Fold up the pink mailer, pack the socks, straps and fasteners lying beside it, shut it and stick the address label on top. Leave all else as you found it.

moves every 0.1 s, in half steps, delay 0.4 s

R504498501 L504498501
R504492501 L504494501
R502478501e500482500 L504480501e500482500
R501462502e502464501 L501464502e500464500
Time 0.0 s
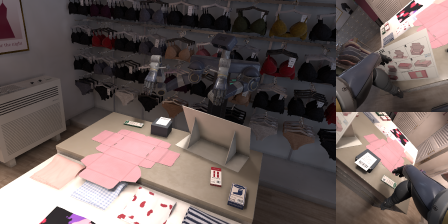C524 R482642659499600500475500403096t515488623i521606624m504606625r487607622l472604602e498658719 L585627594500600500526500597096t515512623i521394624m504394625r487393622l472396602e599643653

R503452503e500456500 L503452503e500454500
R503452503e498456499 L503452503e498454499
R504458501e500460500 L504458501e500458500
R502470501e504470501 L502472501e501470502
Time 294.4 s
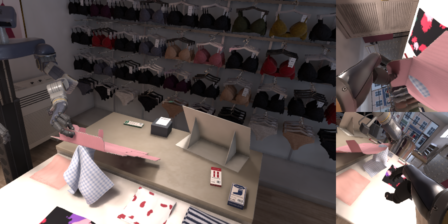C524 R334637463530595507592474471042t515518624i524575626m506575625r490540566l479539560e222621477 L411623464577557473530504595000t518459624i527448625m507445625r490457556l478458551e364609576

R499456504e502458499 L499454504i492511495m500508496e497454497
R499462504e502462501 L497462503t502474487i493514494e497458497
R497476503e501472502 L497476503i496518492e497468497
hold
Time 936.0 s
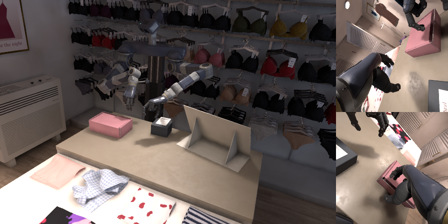C524 R451662630499600502484501401057t515511624i524583626m506583625r490540566l478539559e390648683 L489658590478590461591533526063t515492625i524414625m506414625r490460566l479461559e576598662

B478498566
B481498559
B483499550
B487500539
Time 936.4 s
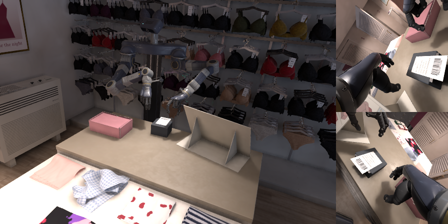C524 R479662638498600501507501400057t515511624i524583626m506583625r490540566l478539559e407648676 L525658608488589457583533545063t515492625i524414625m506414625r490460566l479461559e593599698

B491500527
B495499514
hold
hold
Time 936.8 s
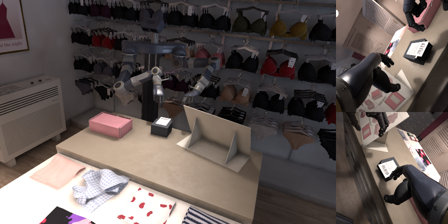C524 R498662649498600501524501403057t515511624i524583626m506583625r490540566l478539559e422647674 L549658626495589456574533559063t515492625i524414625m506414625r490460566l479461559e601599728

hold
hold
hold
hold
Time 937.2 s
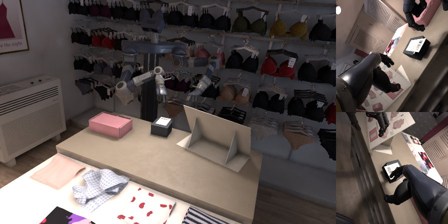C524 R502662651498600501527501404057t515511624i524583626m506583625r490540566l478539559e426647674 L553658631497589455572533561063t515492625i524414625m506414625r490460566l479461559e602599738

hold
hold
R502488494485506495500t500503500i500497500m500497500
R508478488470510489500t500506500i500498500
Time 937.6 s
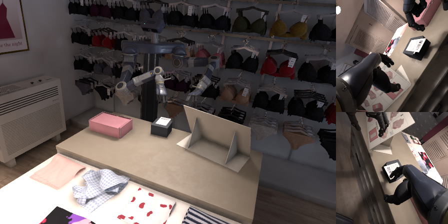C524 R502662651498600501527501404057t515511624i524583626m506583625r490540566l478539559e426648674 L553658631497589455572533561063t515492625i524414625m506414625r490460566l479461559e602599738

R510480486460514486500t500503500i500498500m500497500
R509488484455518484500t500504500i500497500m500498500
R509502490453518484500t501513499i499492499m500493499r500501498l501500498e495516511
R506518494451518483500t499500500i500498500m500498500r500500501l501500500e493520515
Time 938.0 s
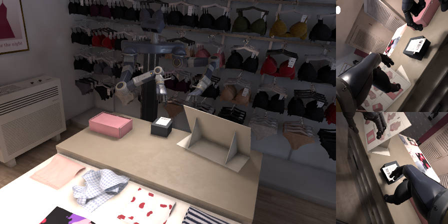C524 R503661650501600493524493403054t515512624i524581626m506582625r490540566l478539559e426648674 L553658631497590456572533561063t515492625i524414625m506414625r490460566l479461559e602599737

R502534499451518483500t500505499i500496499m500496499r500500499l500500499
R501548502451518483500t499496500i501500500m500499500r500500501l500500501
R501556504451516483500i500499500
R500556506453516484500e515528526
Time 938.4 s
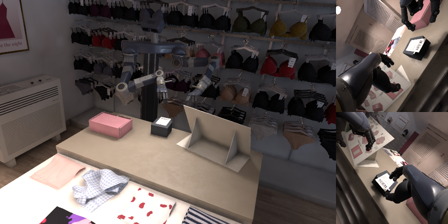C524 R506660646509591460509459409039t516522624i523575625m506577625r490540565l479539558e426650675 L553658631497589456572533561063t515492625i524414625m506414625r490460566l479461559e602599738

R498548506460514486500
R499538502467512490500
R498522501481506494500
hold
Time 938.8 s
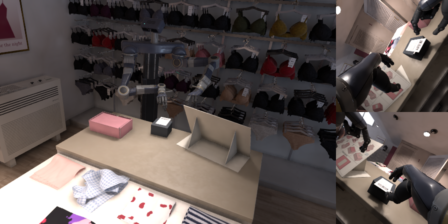C524 R507670645513569429491429430041t515519624i524575625m506575625r490540566l479539559e425658681 L553658631497590456572533561063t515492625i524414625m506414625r490460566l479461559e602599737

hold
hold
hold
hold
